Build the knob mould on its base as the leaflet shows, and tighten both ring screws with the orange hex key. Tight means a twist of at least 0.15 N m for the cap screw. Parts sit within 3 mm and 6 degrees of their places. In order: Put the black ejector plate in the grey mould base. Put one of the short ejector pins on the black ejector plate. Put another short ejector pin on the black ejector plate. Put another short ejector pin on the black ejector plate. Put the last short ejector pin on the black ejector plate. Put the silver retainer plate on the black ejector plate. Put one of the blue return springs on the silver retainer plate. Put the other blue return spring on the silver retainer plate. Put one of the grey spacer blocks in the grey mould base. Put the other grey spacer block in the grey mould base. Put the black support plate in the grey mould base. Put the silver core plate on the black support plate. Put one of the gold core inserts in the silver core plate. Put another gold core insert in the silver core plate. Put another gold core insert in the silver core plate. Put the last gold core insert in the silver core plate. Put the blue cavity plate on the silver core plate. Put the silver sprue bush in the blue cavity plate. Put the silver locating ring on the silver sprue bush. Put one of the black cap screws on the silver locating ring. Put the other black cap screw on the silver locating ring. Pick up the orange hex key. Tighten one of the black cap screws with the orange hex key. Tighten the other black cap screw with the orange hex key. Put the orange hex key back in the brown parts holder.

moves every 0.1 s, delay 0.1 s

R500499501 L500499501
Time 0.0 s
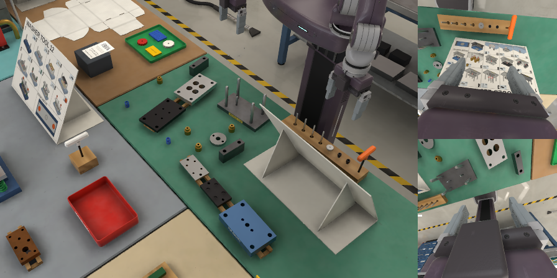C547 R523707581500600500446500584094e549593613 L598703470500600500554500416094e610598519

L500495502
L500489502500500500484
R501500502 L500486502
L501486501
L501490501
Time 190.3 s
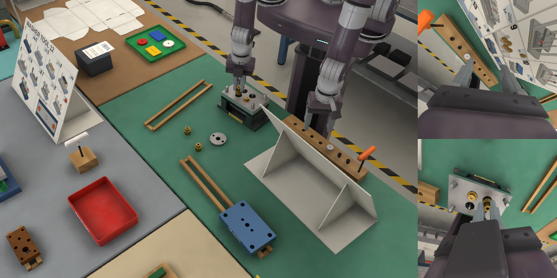C547 R530748542500600499403500525015e536622555 L588736481500600500400500509060e606616507

R501500501
R501501501
R501501501
R501502501
R501502502
R500501502
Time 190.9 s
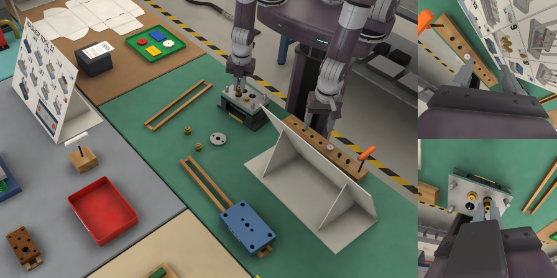C547 R530749542500600500403500525015e536623555 L588736481500600500400500509060e606616507

hold
hold
hold
R500501500
R499503500500499500500
R499503501
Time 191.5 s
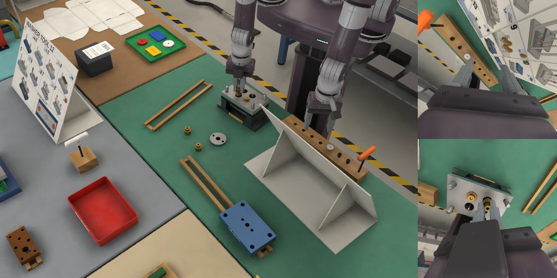C547 R530750543500600500403500525015e535624555 L588736481500600500400500509060e606616507

R500502502
hold
R501501501e501503502 Le500500499
Re501503502
hold
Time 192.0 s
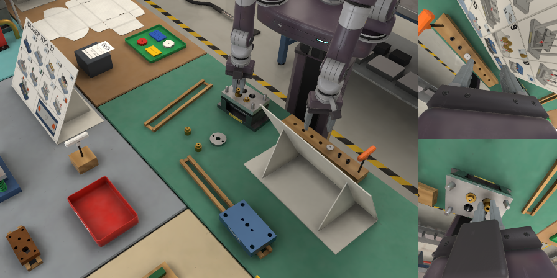C547 R530751543500600499403500525015e535625555 L588736481500600500400500509060e606616507

R500501501
hold
hold
hold
hold
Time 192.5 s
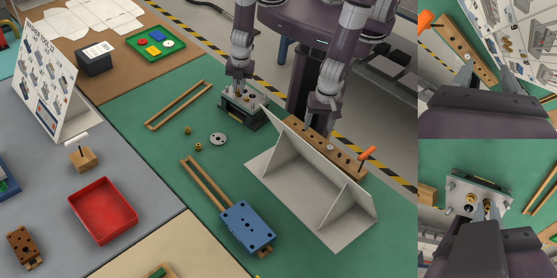C547 R530751542500600499403500525014e535625555 L588736481500600500400500509060e606616507

hold
R499500501
R500500500
R501500500
R502500500
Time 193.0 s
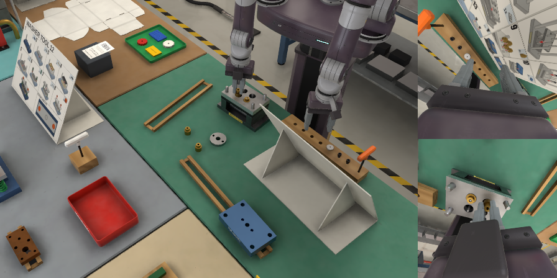C547 R529751542500600500403500525014e535625555 L588736481500600500400500509060e606616507

R503500501
R502500502
hold
R501500503
R500500504
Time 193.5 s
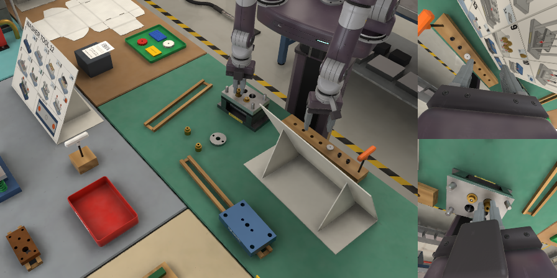C547 R530751542500600499403500525014e536625555 L588736481500600500400500509060e606616507

hold
R499500503
hold
R499500502
R499501501
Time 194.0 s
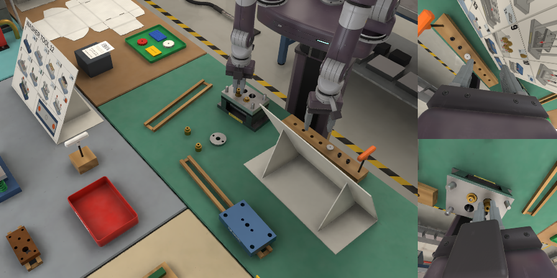C547 R530751542500600499403500525014e535625555 L588736481500600500400500509060e606616507

R500501501
hold
hold
R500499501
R500498502
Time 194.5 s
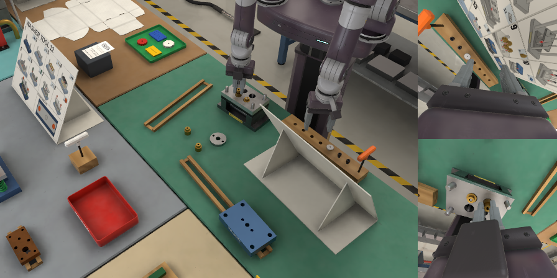C547 R530751542500600500403500525014e535626555 L588736481500600500400500509060e606616507

hold
hold
hold
hold
hold
R501498500
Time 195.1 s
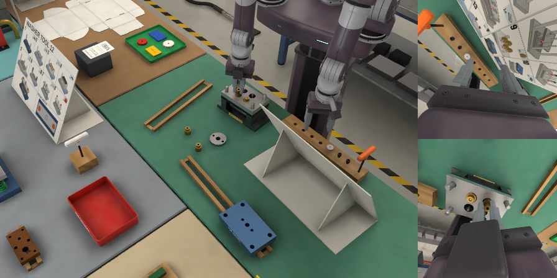C547 R530751543500600499403500525014e535625555 L588736481500600500400500509060e606616507

hold
R500497500495501501500
R500498501492501503500
R501500502493501502500
R501501502e507507519
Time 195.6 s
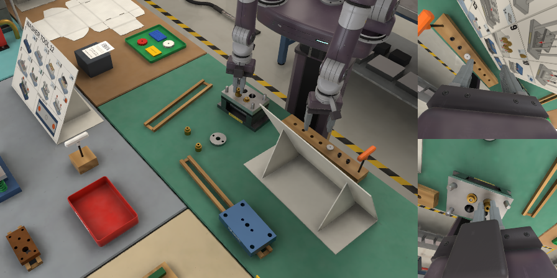C547 R530751542497600493403499526014e538625560 L588736481500600500400500509060e606616507

R500501501e500503503
R500502500e498502498
hold
hold
hold
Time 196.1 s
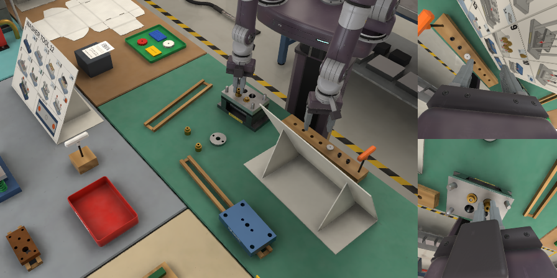C547 R530751543498600492403500526014e539627564 L588736481500600500400500509060e606616506

R500501501
R499500501
hold
hold
R500499501
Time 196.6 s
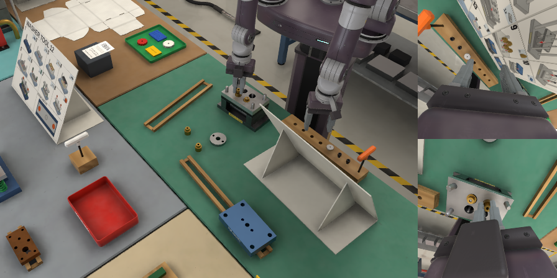C547 R529752542498600491403500526014e539627565 L588736481500600500400500509060e606616506

R501499501
R502499501
R503499501
hold
R501499502
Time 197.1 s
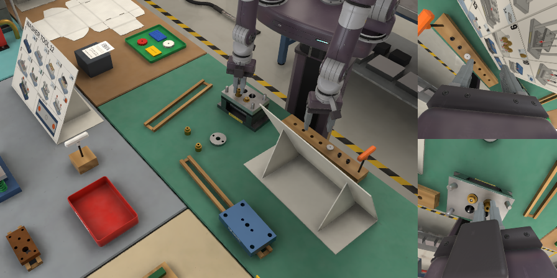C547 R530751542497600491403500526014e539627564 L588736481500600500400500509060e606616507

R501499503
R500499504
hold
R500499503
R499499502
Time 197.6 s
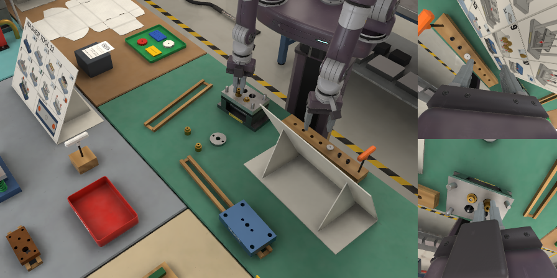C547 R530751543497600491403500526014e540627565 L588736481500600500400500509060e606616507

hold
R498500501
R498500500
hold
R500499500
